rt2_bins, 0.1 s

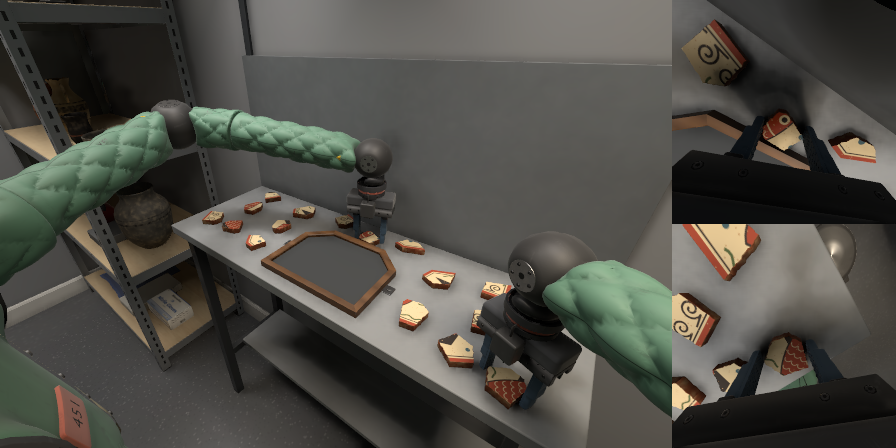R 567 -382 838, 0 0 -100, -41 -91 0, 60. L 778 -2 837, 0 0 -100, 33 -94 0, 54. Base. Camera 186 -370 1286, 67 54 -51, 62 -79 -2

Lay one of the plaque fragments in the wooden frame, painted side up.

0 128 128 131 128 128 128 94 128 128 131 128 128 128 152 128 128 128
